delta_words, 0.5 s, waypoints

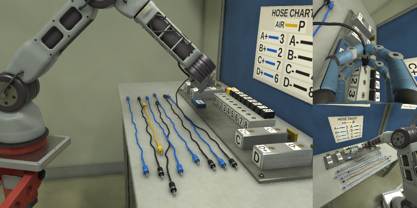R 191 271 1113, 20 39 90, 56 -80 22, 0, tips 18 -10 145, 18 7 144, -18 12 146, -18 -13 147. Base. Camera 402, 0 32 95, 100 0 0

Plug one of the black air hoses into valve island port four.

R right 27 up 7 near 55 tipaway 20 cw 25 tipleft 22 close 1t500507497i500491496m500483493r500518492 B500500500
